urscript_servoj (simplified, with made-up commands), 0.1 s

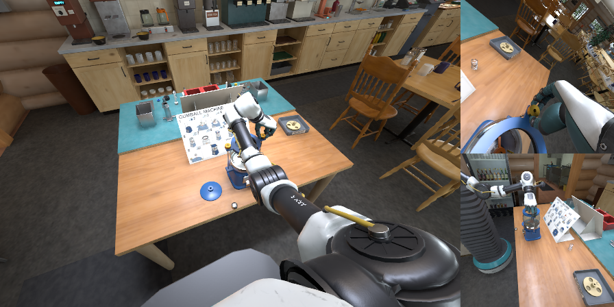R joints 43 11 59 -29 -99 82, 552 -431 288, 0 1 -100, -8 -100 -1, 17, tips 14 30 124, 24 62 126, 6 62 125, -10 43 56, -22 42 51. Torso joints 459. Base. Head -25 48. Camera 65 -37 839, 61 -28 -75, -42 -91 0
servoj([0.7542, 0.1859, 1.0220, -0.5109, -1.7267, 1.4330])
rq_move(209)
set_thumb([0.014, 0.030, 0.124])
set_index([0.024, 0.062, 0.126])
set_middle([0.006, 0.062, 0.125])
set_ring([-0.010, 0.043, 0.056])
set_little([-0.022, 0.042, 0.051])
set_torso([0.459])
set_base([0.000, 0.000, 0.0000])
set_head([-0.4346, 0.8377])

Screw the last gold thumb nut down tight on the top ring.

servoj([0.8669, 0.1710, 0.8106, -0.5381, -1.7921, 1.6793])
rq_move(252)
set_thumb([0.024, 0.050, 0.118])
set_index([0.022, 0.050, 0.121])
set_middle([0.006, 0.052, 0.121])
set_ring([-0.011, 0.042, 0.056])
set_little([-0.021, 0.041, 0.051])
set_base([0.000, 0.000, 0.0004])
set_head([-0.4321, 0.8389])
